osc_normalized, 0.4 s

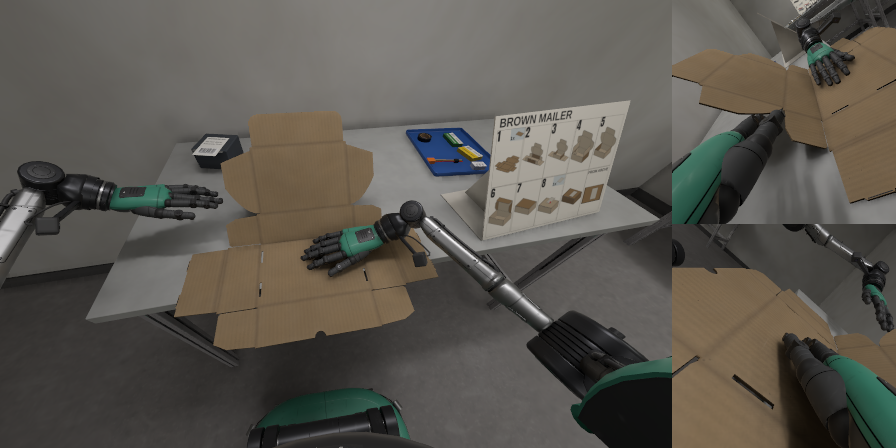R 444 -79 757, 0 31 -95, -9 95 31, 30, tips 56 104 74, 27 144 97, -1 154 101, -17 144 98, -40 123 85. L 541 295 856, 3 -29 -96, -24 93 -29, 28, tips 55 -104 74, 26 -143 97, 5 -151 105, -18 -145 97, -40 -123 85. Base. Head -8 40. Camera 146 -12 1271, 65 -10 -75, -13 -99 2

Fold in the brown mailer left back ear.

[0.000, 0.000, 0.000, 0.000, 0.000, 0.000, 0.69, 0.000, 0.000, 0.000, 0.000, 0.000, 0.000, 0.016, -0.004, -0.003, -0.002, 0.006, -0.005, 0.000, 0.000, 0.000, -0.143, 0.031, -0.057, 0.116, 0.401, 0.155, 0.40, 0.000, 0.000, 0.000, 0.000, 0.000, 0.000, 0.000, 0.000, 0.000, 0.000, 0.000, 0.000, 0.000, 0.000, 0.000, 0.000, 0.000, 0.000, 0.000, 0.000]
